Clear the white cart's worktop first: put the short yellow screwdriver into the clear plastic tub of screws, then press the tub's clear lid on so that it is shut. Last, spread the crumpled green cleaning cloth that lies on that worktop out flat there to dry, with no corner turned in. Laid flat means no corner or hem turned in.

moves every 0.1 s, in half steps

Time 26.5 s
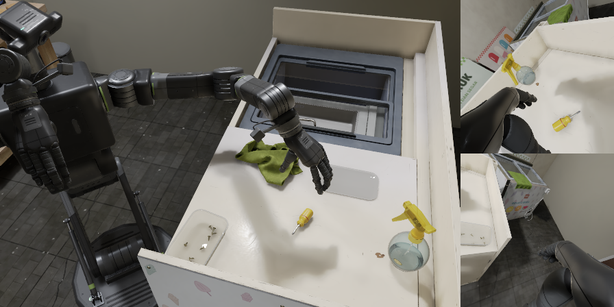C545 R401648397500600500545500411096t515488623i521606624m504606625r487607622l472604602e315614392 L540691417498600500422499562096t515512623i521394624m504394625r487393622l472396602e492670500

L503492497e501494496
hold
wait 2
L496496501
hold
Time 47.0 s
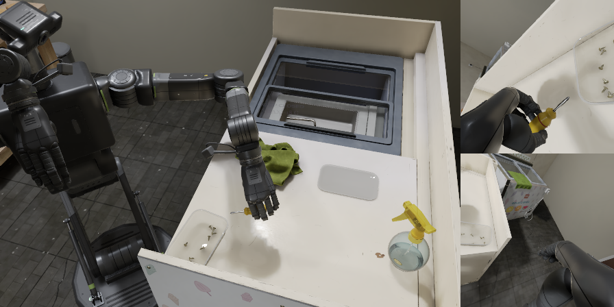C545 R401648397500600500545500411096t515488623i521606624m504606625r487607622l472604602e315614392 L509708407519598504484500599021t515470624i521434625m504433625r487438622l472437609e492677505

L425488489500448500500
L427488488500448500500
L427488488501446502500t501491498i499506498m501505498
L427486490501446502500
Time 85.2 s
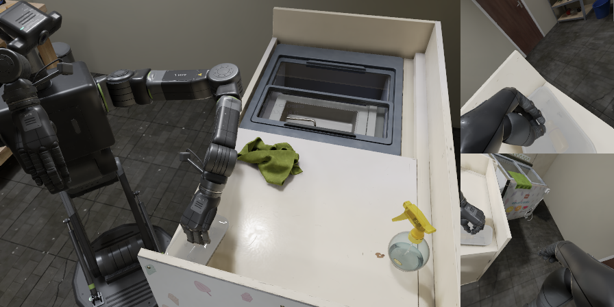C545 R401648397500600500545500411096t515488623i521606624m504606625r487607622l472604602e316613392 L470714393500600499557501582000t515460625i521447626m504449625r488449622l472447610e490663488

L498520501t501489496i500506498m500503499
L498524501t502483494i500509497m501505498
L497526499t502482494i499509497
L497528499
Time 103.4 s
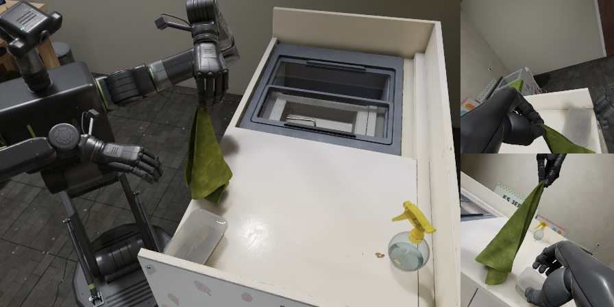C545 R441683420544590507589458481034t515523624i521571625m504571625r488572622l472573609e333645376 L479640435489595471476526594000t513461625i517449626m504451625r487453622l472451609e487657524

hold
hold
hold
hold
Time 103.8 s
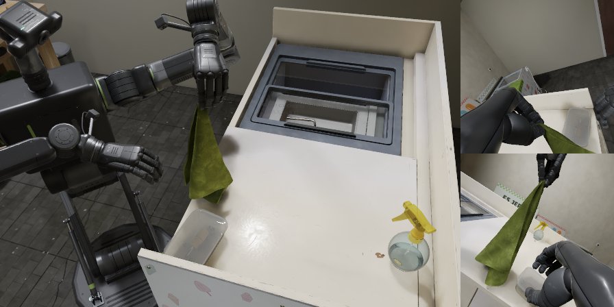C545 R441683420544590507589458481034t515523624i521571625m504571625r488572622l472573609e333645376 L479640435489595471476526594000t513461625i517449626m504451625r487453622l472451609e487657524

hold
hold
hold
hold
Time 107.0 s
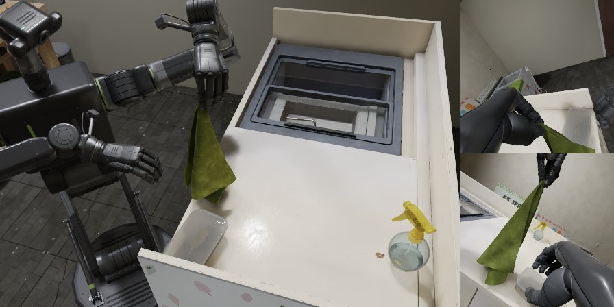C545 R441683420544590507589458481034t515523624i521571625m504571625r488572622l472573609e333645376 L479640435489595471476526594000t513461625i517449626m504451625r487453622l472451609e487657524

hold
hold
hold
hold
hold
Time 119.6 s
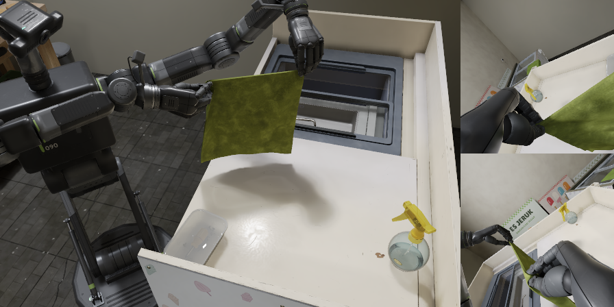C545 R479648462556528578578511439000t515542625i527550626m504548626r487547622l472549609e364636399 L543647477505598480475521595000t513461625i517449626m504451625r487453622l472451609e486659528

hold
hold
hold
hold
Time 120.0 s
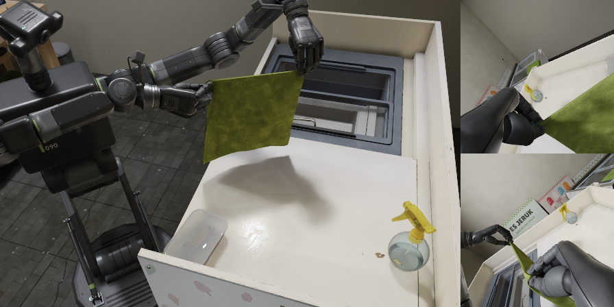C545 R479648462556528578578511439000t515542625i527550626m504548626r487547622l472549609e364636399 L543647477505598480475521595000t513461625i517449626m504451625r487453622l472451609e486659528

hold
hold
hold
hold
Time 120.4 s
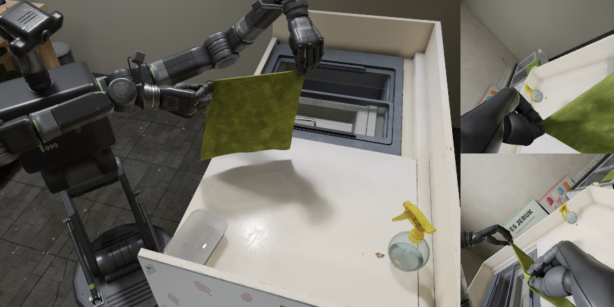C545 R479648462556528578578511439000t515542625i527550626m504548626r487547622l472549609e364636399 L543647477505598480475521595000t513461625i517449626m504451625r487453622l472451609e486659528

hold
hold
hold
hold
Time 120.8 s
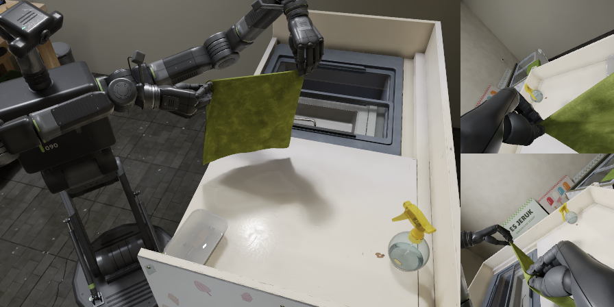C545 R479648462556528578578511439000t515542625i527550626m504548626r487547622l472549609e364636399 L543647477505598480475521595000t513461625i517449626m504451625r487453622l472451609e486659528

hold
hold
hold
hold
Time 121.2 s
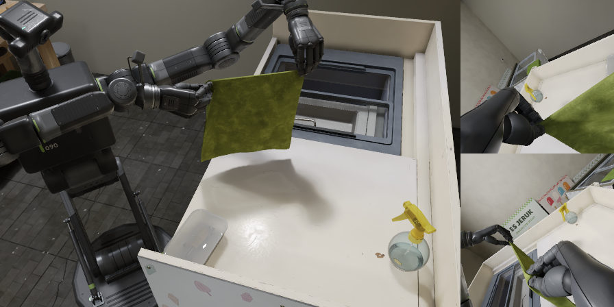C545 R479648462556528578578511439000t515542625i527550626m504548626r487547622l472549609e364636399 L543647477505598480475521595000t513461625i517449626m504451625r487453622l472451609e486659528

hold
hold
hold
hold
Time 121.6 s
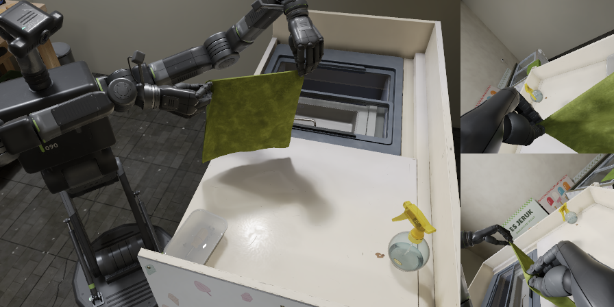C545 R479648462556528578578511439000t515542625i527550626m504548626r487547622l472549609e364636399 L543647477505598480475521595000t513461625i517449626m504451625r487453622l472451609e486659528

hold
hold
hold
hold
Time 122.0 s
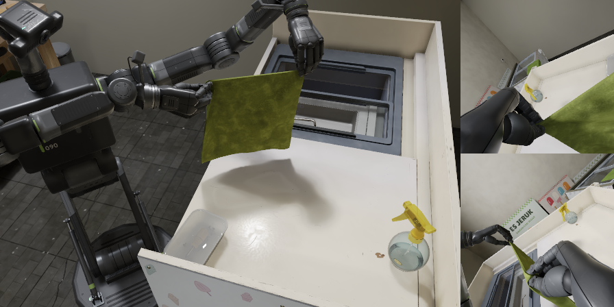C545 R479648462556528578578511439000t515542625i527550626m504548626r487547622l472549609e364636399 L543647477505598480475521595000t513461625i517449626m504451625r487453622l472451609e486659528

hold
hold
R499522490 L500522487
R500544481 L502546474
R503560472 L505562465500498500500
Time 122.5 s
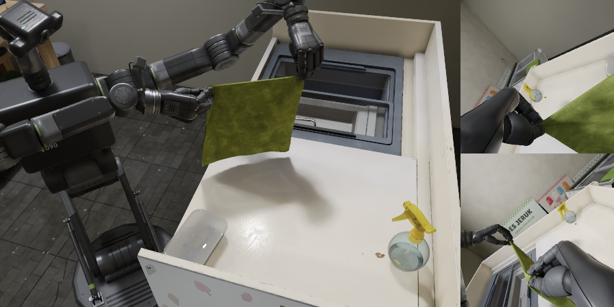C545 R479652460556529578578511439000t515542625i527550626m504548626r487547622l472549609e365639398 L543652475505598480475520595000t513461625i517449626m504451625r487453622l472451609e486661530

R505560465 L508562455499496498500
R508562455498506501500 L512564446497490499500
R512558446494510502500 L515562436497486499500
R513554439492512503500 L516560434497484499500
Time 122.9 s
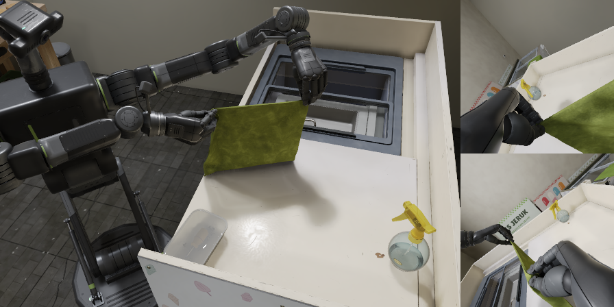C545 R482665452559530575576511436000t515542625i527550626m504548626r487547622l472549609e365648393 L547666464507598480469521593000t513461625i517449626m504451625r487453622l472451609e485667532

R516550434492512503500 L518558433497482499500
R516550434493514504500e506542492 L518560433497482499500
R518552433493514504500e508550493 L517562431497482499500
R518552433492514503500e508556493 L517562431497482499500e503506491
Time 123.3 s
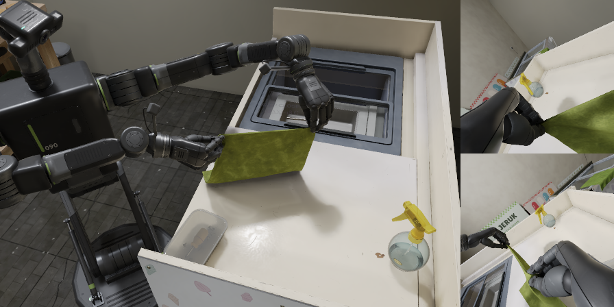C545 R486676438564536568570509429000t515542625i527550626m504548626r487547622l472549609e365656391 L551679450510597480458522588000t513461625i517449626m504451625r487453622l472451609e486667531

R517552431492514503500e508552497 L517562431497482499500e510496472
R516548434494514502500 L517556431499484498500e508488466
R516550434494514502500e512542504 L518558433499484498500
R517552436492514503500e508548506 L516558434497484499500
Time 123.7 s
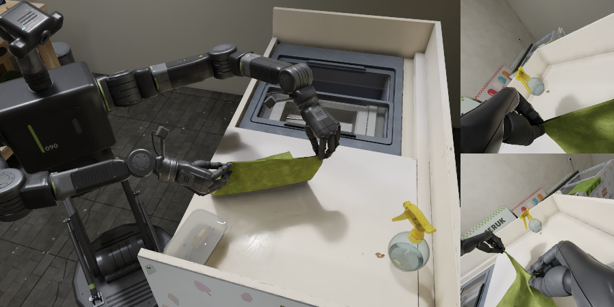C545 R491688423570540560563507422000t515542625i527550626m504548626r487547622l472549609e366666390 L555692436512597481448523582000t513461625i517449626m504451625r487453622l472451609e488665524

R517550436492514503500e514542510 L516560434497482499500
R517550436493514504500e515532514 L518560433497482497500
R517550436492514503500 L518560433497482497500
R517550436492514503500e517542520 L516560434499482498500
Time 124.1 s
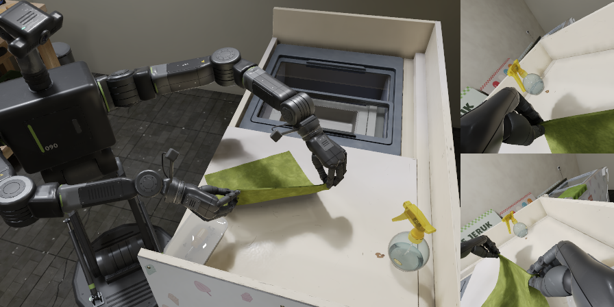C545 R495699409574544551555504416000t515542625i527550626m504548626r487547622l472549609e368674392 L560705422516597481438525575000t512461625i517449626m504450626r487453622l472451609e491664512

R517550436492514503500e518542523 L516558434499484498500
R517548436492514503500e524532528 L514556434497484499500
R514542441494512502500e525522530 L513552439497484499500
R510532448496508501500 L510542446499490498500
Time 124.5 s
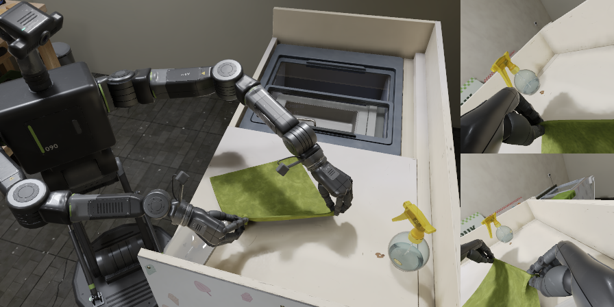C545 R499710395577548542547501412000t515542625i527550626m504548626r487547622l472549609e372681396 L564718408518597482430525567000t512461625i517449626m504450626r487453622l472451609e491666496

R507520458 L506526456
R500508475 L503510476
L497500492
hold
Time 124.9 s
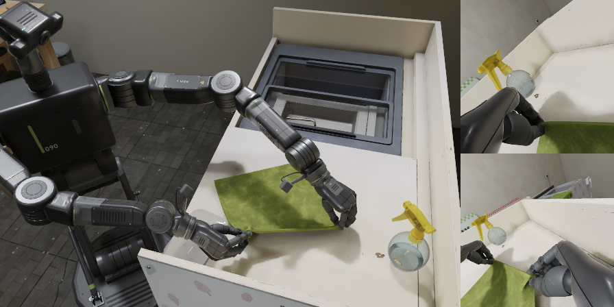C545 R501713389578549540546501411000t515542625i527550626m504548626r487547622l472549609e374681399 L565722402518597483429525566000t512461625i517449626m504450626r487453622l472451609e491668487

hold
R496496501
hold
hold
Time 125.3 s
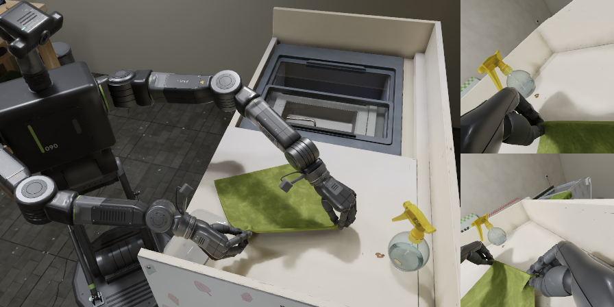C545 R501713389578549540546500411000t515542625i527550626m504548626r487547622l472549609e374681399 L565722402519597482429526566000t512461625i517449626m504450626r487453622l472451609e491668487

hold
hold
R491496503 L495494504
hold
hold
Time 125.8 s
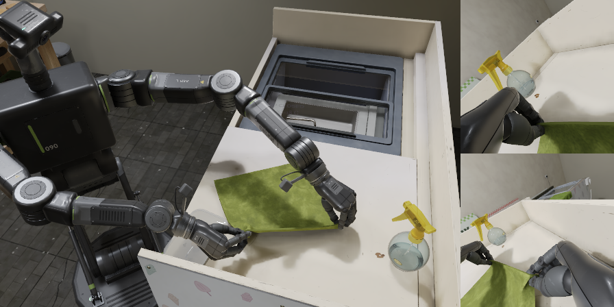C545 R500712389578549540545500411000t515542625i527550626m504548626r487547622l472549609e373681398 L565721402519597482429526566000t512461625i517449626m504450626r487453622l472451609e491668488

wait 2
Rt501515494i494492497m500499498r499505500l499505501
Rt500497498i495506500m500512500r499513500l498514501
Rt500483500i495518500m500518501r499521500l499520500
Rt501479500i497519499m501521500r500515500
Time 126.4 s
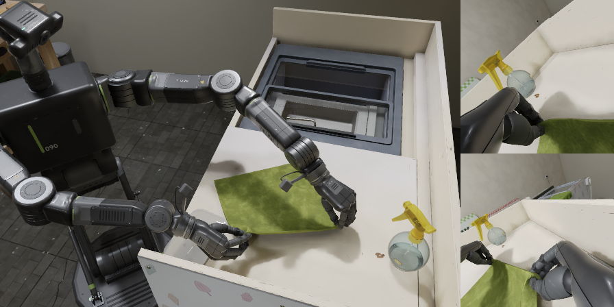C545 R500713389578549540546500411005t514538624i522557626m504559626r486559622l471562610e373681398 L565721402519597482429526566000t512461625i517449626m504450626r487453622l472451609e491668488

Ri498516499m501513500r501510499
Rt500493500i499506499m500505499r501506500l501506499
Rt500499500i500501500
hold
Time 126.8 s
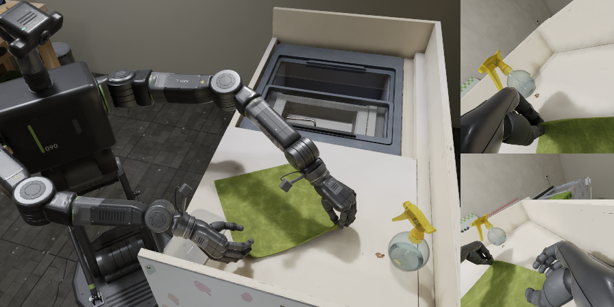C545 R500712389578549540546500411034t515522624i521571625m504571625r487570622l472573609e373681398 L565721402519597482429526566000t512461625i517449626m504450626r487453622l472451609e491668488

R491496499r500501500l501501500
R488494496
R487492492
R485492492e493504492
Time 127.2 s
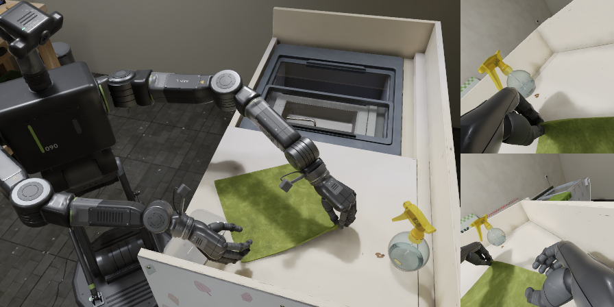C545 R499712388578549540545500411033t515523624i521571625m504571625r487571622l473574609e372681397 L565721402519597482429526566000t512461625i517449626m504450626r487453622l472451609e491668488

R482482497
R479472501
R475456502
R472452505
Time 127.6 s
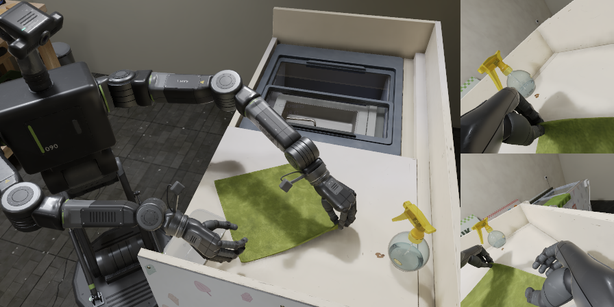C545 R496707388578549540545500411033t515523624i521571625m504571625r487571622l473574609e368679392 L565721402519597482430526566000t512461625i517449626m504450626r487453622l472451609e491668488

R465446507
R458442512501500502500
R447436518501502504500
R440428522
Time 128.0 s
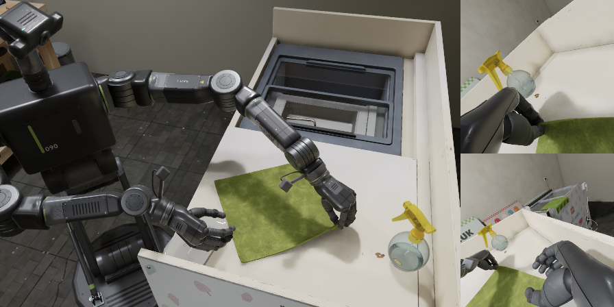C545 R488695390578550539545501410033t515523624i521571625m504571625r487571622l473574609e361673385 L565721402519597482430526566000t512461625i517449626m504450626r487453622l472451609e491668488

R434424522499502503500
R432422523499502504500
R432424524
R434424524501500504500
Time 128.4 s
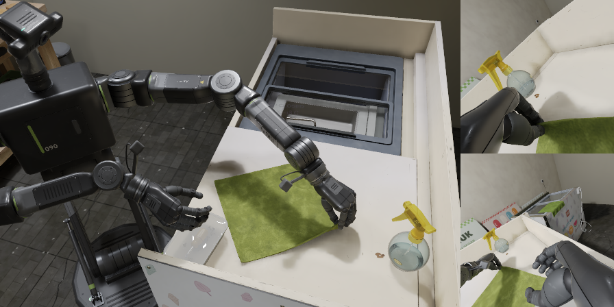C545 R475680394577551538543502410033t515523624i521571625m504571625r487571622l473574609e350663379 L565721402519597482429526566000t512461625i517449626m504450626r487453622l472451609e491668488

R443438519501500504500
R456450514
R476472510501500502500
R489486506
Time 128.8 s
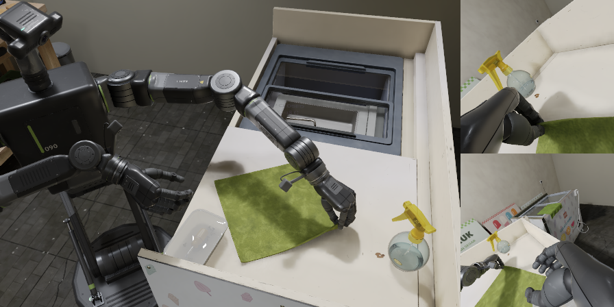C545 R466670397577552537542503409033t515523624i521571625m504571625r487571622l473574609e344657377 L565721402519597482430526566000t512461625i517449626m504450626r487453622l472451609e491668488

hold
L496496501
hold
hold
hold
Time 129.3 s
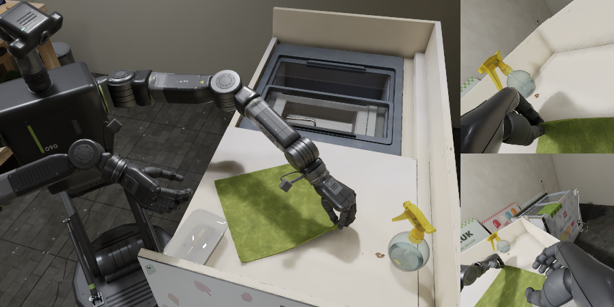C545 R466670397576553537542503409033t515523624i521571625m504571625r487571622l473574609e344656377 L565721402519597482430526566000t512461625i517449626m504450626r487453622l472451609e491668488

R498498501
R499498498
hold
R496498501
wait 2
